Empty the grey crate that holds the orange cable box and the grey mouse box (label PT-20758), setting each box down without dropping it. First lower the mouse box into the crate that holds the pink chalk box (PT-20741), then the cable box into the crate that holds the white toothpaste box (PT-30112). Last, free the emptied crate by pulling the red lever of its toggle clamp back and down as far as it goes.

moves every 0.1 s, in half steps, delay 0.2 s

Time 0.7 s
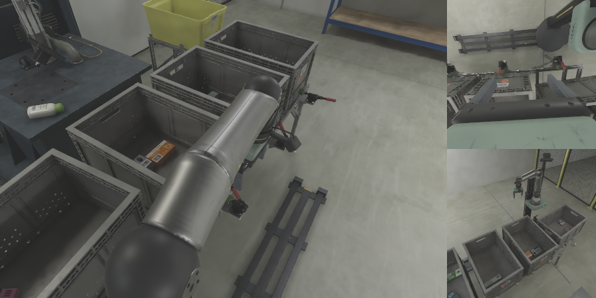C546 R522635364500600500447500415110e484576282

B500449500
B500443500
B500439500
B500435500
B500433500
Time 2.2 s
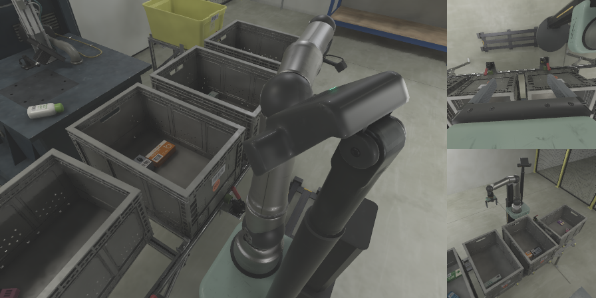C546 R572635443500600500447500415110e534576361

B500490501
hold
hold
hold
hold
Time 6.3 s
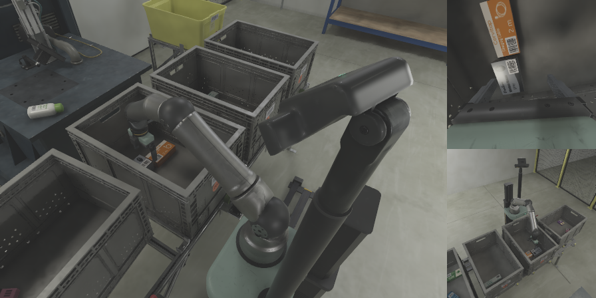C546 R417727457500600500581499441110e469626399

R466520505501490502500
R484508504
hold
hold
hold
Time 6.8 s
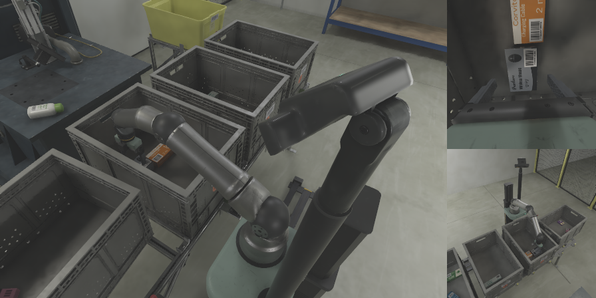C546 R406733458500600500586500449110e465635401

R502528499
R505556497500502500500
R505570497500504500500
R503566498
R503562496
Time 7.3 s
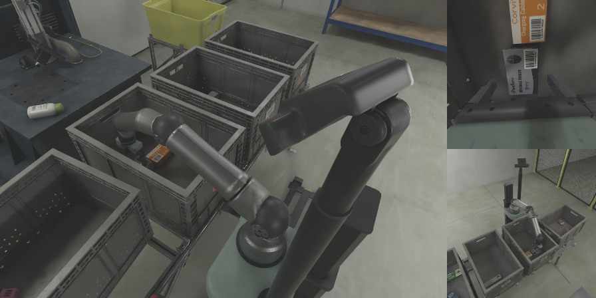C546 R407741457500600500586500448110e464640402

R501554497
R500542500
R499532503
R498518501
hold
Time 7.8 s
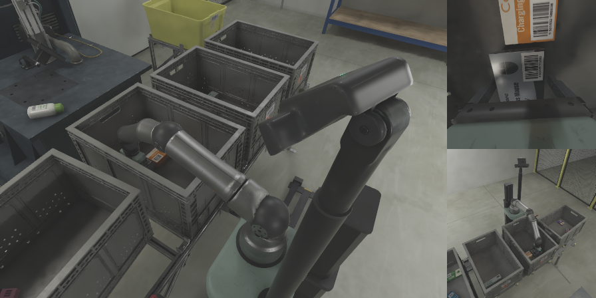C546 R407756457500600500585500448110e462649404

R500500500
R500500500500500500471
hold
hold
hold
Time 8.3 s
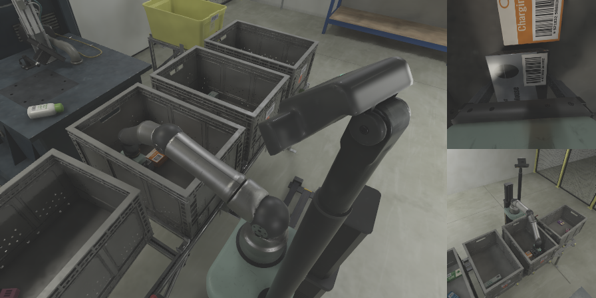C546 R407757457500600500585500448087e462649404

R500494500
R500470500500500500497
R503442501500500500497
R503422501e507446484
R504416503
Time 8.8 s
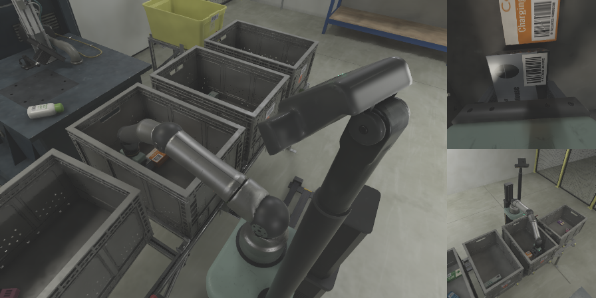C546 R407753457500600500585500448084e462647404

R502430499
R500454500
R499478498
R500492500
hold
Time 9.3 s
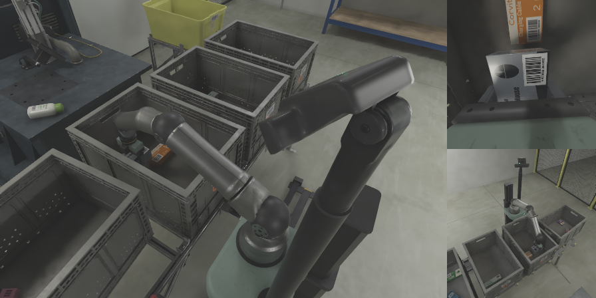C546 R408735457500600500585500448084e465634401

hold
R498472501
R498440501500504500500
R498416501500516500500
R499406503500526500500
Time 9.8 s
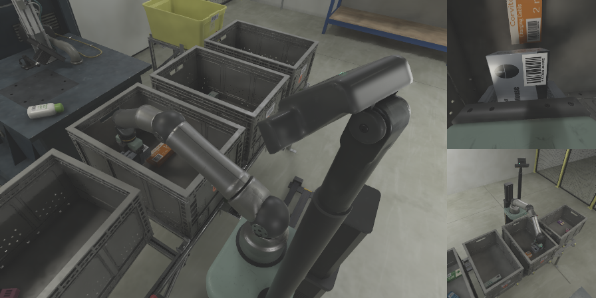C546 R407729457500600500585500447084e466631400

R498398501500530500500
R497394499500530500500
R499394498500530500500
R501396497500530500500e509472479
R498394497500530500500
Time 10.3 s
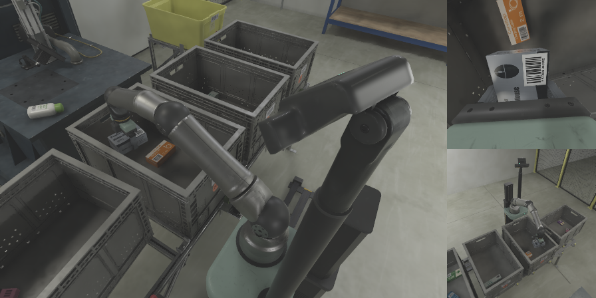C546 R407701457500600500567500426084e470620396

R493396492499530498500
R490404478500532500500
R484422459500534500500
R473448431500534500500
R464476415500534500500
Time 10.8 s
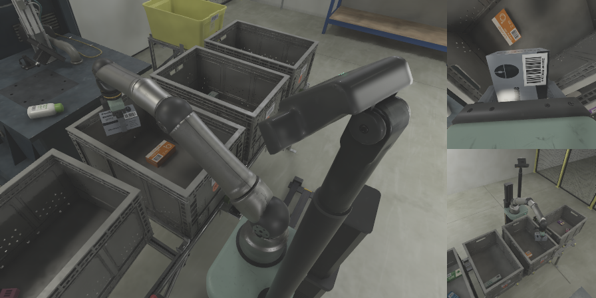C546 R405674452500600500541501409084e471614390

R460490403500532500500
R460496399499530498500
R457502398499530498500
R454504402500530500500
R456500405500530500500e483500445
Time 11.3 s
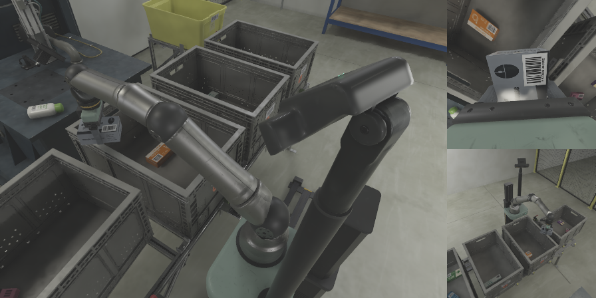C546 R394671426500600500511500401084e468609375

R460496408498528501500e482502448
R458498404498528501500
R457504403500530500500
R458518400500530500500
R464532403500528500500
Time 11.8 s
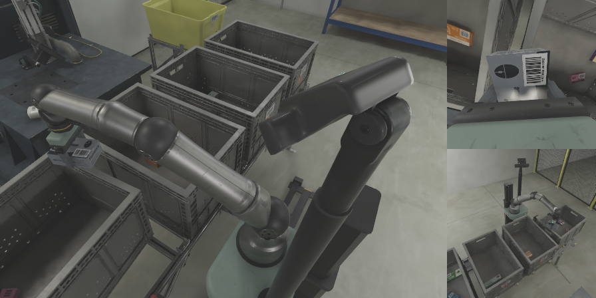C546 R382671399500600500482500402084e464610360

R469548416500526500500
R470562430498522501500
R472578445498518501500
R477588458500514500500
R486594471500510500500
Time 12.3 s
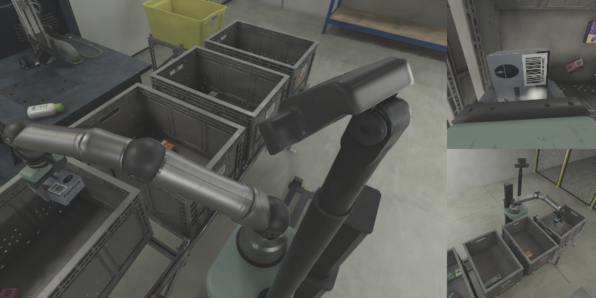C546 R374684379500600500461500408084e460614351

R493598483
R500600491
R503602496e482536487
R503602498
R501606497
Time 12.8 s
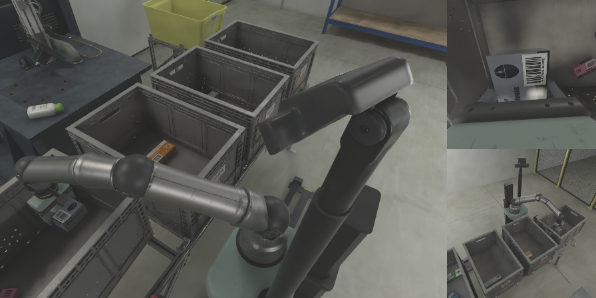C546 R371714373500600500456500410084e452626346

R501600502
R502590503500502500500
R502566503
R500542500
R500518500
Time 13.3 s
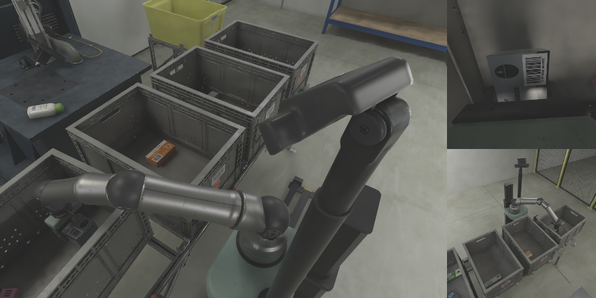C546 R371740373501600500455500411084e447638347

hold
R500498500
hold
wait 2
R498524501
R497550502
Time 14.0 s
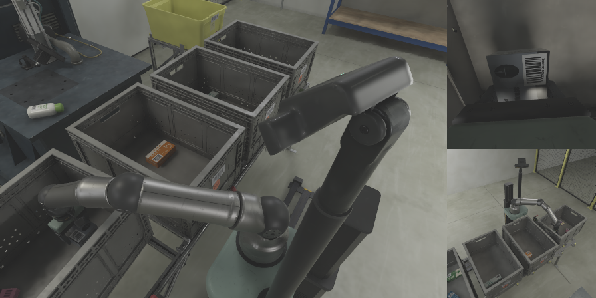C546 R371742373500600500455500411084e446640348

R499558503
R504548503501500502500
R504538503
R503526501
R503512501
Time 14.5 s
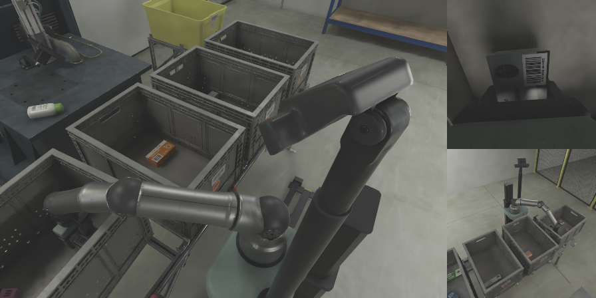C546 R371755373500600500455500411084e444648349

R500502500500500500526
hold
hold
R500500500
hold
